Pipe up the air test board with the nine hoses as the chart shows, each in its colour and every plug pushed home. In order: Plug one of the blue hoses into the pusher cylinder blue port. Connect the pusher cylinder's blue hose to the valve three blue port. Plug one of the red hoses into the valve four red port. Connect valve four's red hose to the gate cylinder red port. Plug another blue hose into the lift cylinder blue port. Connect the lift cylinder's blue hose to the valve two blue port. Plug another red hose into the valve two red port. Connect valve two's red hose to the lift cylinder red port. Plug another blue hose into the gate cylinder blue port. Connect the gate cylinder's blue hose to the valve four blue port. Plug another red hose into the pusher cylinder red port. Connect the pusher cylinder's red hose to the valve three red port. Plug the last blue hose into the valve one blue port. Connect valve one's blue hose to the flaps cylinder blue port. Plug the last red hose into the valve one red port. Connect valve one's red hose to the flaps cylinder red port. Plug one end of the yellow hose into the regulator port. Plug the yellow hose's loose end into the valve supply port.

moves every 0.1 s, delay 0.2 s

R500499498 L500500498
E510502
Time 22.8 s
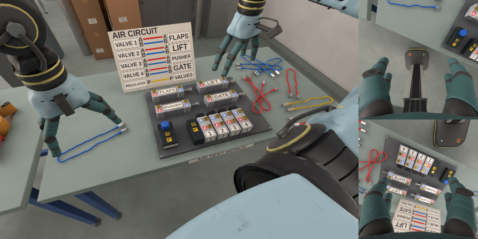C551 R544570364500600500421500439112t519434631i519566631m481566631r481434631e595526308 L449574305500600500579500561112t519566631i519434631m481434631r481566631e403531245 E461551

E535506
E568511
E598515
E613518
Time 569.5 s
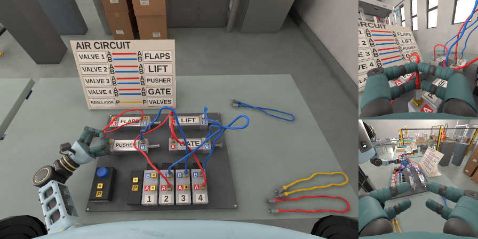C558 R616573311406526524525500597026t519479609i519521609m481521609r481479609e624571236 L435634324570491571571503430000t519505610i519493609m481489607r481510608e444617230 E500557

L499505499
L499507499500500500500
L499508499
L499508499
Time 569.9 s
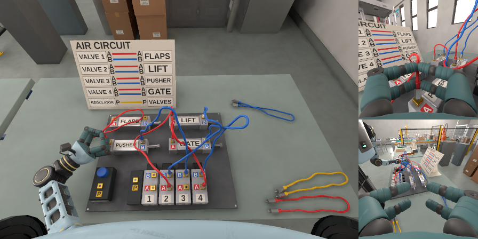C558 R616573311406526524525500597026t519479609i519521609m481521609r481479609e624571236 L435635324570491571571503430000t519505610i519493610m481489607r481510608e444617230 E500557

L499509499
L498510500
L498509500
L499507500
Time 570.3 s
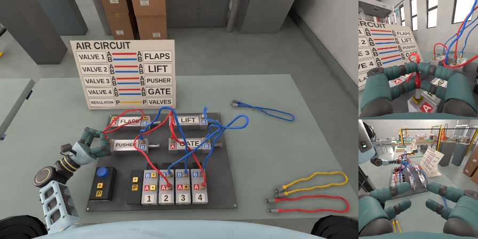C557 R616573311406525525525500597026t519479609i519521609m481521609r481479609e623571236 L435636324570492571571504430000t519505610i519493610m481489607r481510608e443617231 E500557

hold
hold
hold
hold
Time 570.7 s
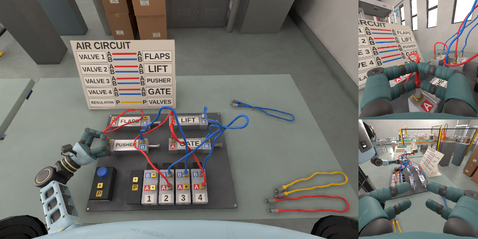C557 R616573311406525525525500597026t519479609i519521609m481521609r481479609e623571237 L434637325570492571571504430000t519505610i519493610m481489607r481510608e443617231 E500557

hold
L499502499t500492493i500512490m500510493r500491493
L499499499t500501497i500502495m500502497r500499497
L499498499t500512499i500491499m500493501r500508500
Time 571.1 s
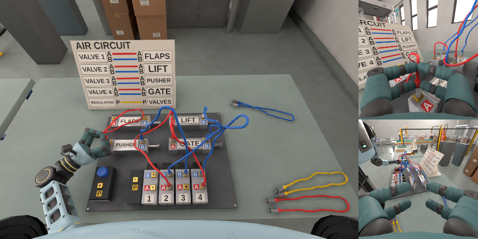C557 R616573311406525525525500597026t519479609i519521609m481521609r481479609e623571237 L434637325570492571571504430000t519505610i519493610m481489607r481510608e443617231 E500557

Lt500514500i500486500m500490502r500511502
Lt500513501m500490502r500511502
L499499498m500494501r500506501
L494499493m500498500
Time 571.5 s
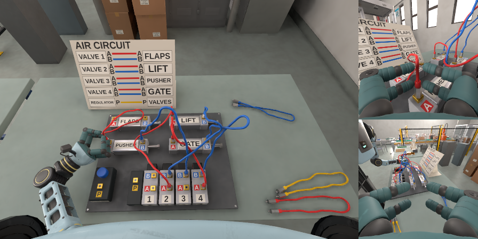C558 R616573311406526524525500597026t519479609i519521609m481521609r481479609e624570236 L435636324570492571571503430017t519517609i519484609m481482608r481517608e444617230 E500557

L489498489
L486497485
L483496483500501501500
L477491481494507508500
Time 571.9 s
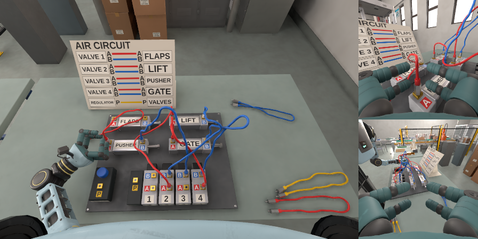C558 R616573311406526524525500597026t519479609i519521609m481521609r481479609e624570236 L433636322570492571571503430026t519521609i519479609m481479609r481521609e443617229 E500557

L470485481487514516500
L467479488480520524500
L468477497477522529500
L470480508475520533500
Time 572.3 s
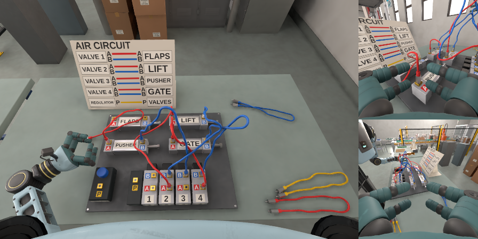C558 R616573311406525524525500597026t519479609i519521609m481521609r481479609e624571236 L425633316577507564563504423026t519521609i519479609m481479609r481521609e436617226 E500557

L472486516475517535500e428475526
L475496525476513537500e431468533
L478507530477510539500
L483520529480507539500
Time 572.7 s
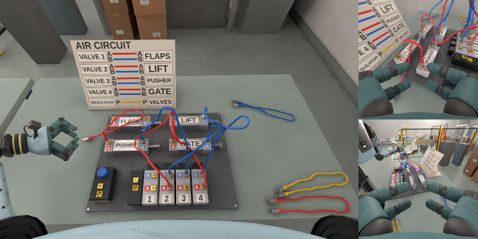C558 R616573311406526524525500597026t519479609i519521609m481521609r481479609e624570236 L415628318577552536542500409026t519521609i519479609m481479609r481521609e412611231 E500557

L488528525484505537500
L493532519489504532500
L496532514494503528500
L499531510497502520500
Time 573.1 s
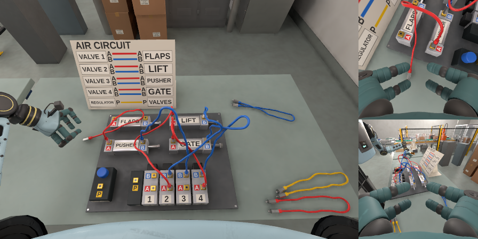C558 R616573311407526524525500597026t519479609i519521609m481521609r481479609e624570235 L409635327547587513534495406026t519521609i519479609m481479609r481521609e396601244 E500557

L500529508499501513500
L501520505
hold
L500503500501500501500
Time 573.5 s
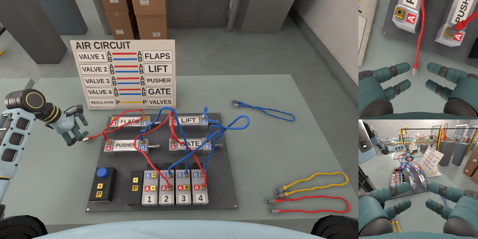C558 R616573311406526524525500597026t519479609i519521609m481521609r481479609e624571236 L408646331526596508533499406026t519521609i519479609m481479609r481521609e395599250 E500557

hold
hold
L500500499
hold
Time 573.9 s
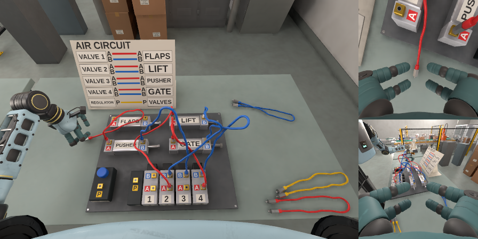C558 R616573311406526524525500597026t519479609i519521609m481521609r481479609e624571236 L408648332525596508533500405026t519521609i519479609m481479609r481521609e396600251 E500557

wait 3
L500500499
hold
hold
L502505499505502501500
L503510499510503503500
L504514498514504504500
L504515498515504504500
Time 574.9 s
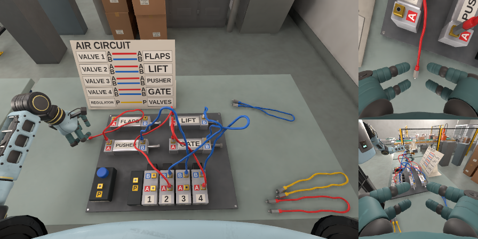C558 R616573311406526524525500597026t519479609i519521609m481521609r481479609e624571235 L409649332525596511532503405026t519521609i519479609m481479609r481521609e396600250 E500557

L504516498516505504500
L504517499515504504500
L504517501511503503500
L504517503
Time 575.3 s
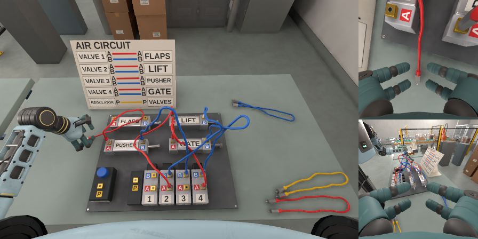C558 R616573311406526524525500597026t519479609i519521609m481521609r481479609e624571236 L410654332521594527526521406026t519521609i519479609m481479609r481521609e397602242 E500557

L503515504
L502513504
L502510502
L501507501
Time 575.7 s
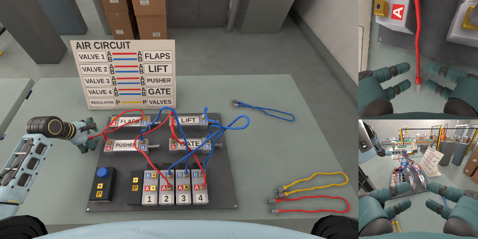C558 R616573311406526524525500597026t519479609i519521609m481521609r481479609e624571236 L412660333520592533524528407026t519521609i519479609m481479609r481521609e399604239 E500557

hold
hold
hold
L500501500t500495500i500505500m500505500r500495500
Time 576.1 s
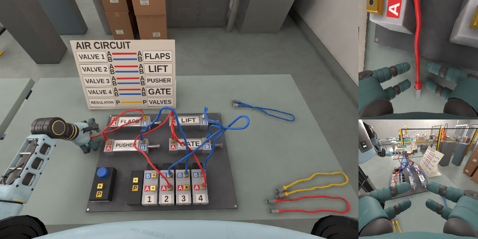C558 R616573311406526524525500597026t519479609i519521609m481521609r481479609e624571236 L412662334520592533524528407026t519521609i519479609m481479609r481521609e400604240 E500557

L500502500
Lt500495500i500505500m500505500r500495500
Lt500495500i500505500m500505500r500495500
Lt500495500i500505500m500505500r500495500
L499500499t500495500i500505500m500505500r500495500
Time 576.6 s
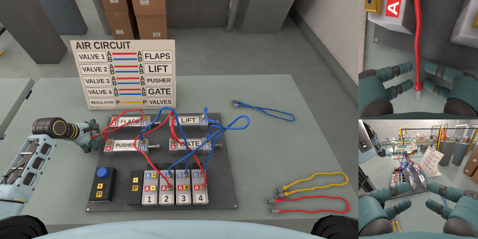C558 R616573311406526524525500597026t519479609i519521609m481521609r481479609e624571236 L412663334520592533524528407016t519516609i519484609m481484609r481516609e400605240 E500557

Lt500495500i500505500m500505500r500495500
Lt500495500i500505500m500499500r500501500
Lt500495500i500505500m500499500r500501500
Lt500495499i500506499
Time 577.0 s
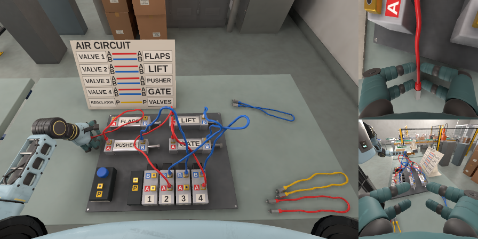C558 R616573311406526524525500597026t519479609i519521609m481521609r481479609e624571236 L412663334520592533524528407004t519510609i519489609m481488610r481512610e400605240 E500557

Lt500498498i500504497m500504498r500496498
Lt500494494i500510492m500510494r500490494
Lt500490492i500514488m500514490r500486490
Lt500490491i500515487m500514489r500486489
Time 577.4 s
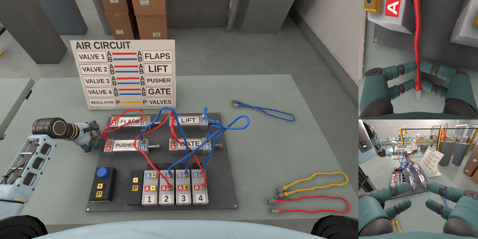C558 R616573311406526524525500597026t519479609i519521609m481521609r481479609e624571236 L412663334520592533524528407003t519509610i519490611m481488609r481512609e400605240 E500557

Lt500490492
Lm500513490
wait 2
L497482500500498497500
L495463500499496493500
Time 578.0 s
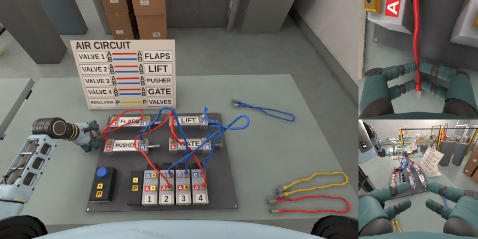C558 R616573311406526524525500597026t519479609i519521609m481521609r481479609e624571236 L412663334520592533524528407001t519508609i519491609m481490608r481511609e400605240 E500557

L492445500499494490500
L490436499499493488500
L489430499499492488500
L489428498499492487500
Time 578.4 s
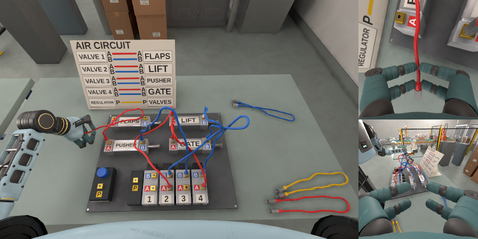C558 R616573311406526524525500597026t519479609i519521609m481521609r481479609e624571236 L411650335525591533531525408001t519508609i519491609m481490608r481511609e398603240 E500557

L490428499500492487500
L490428498500492488500
L490427498500493488500
L491427497501493488500
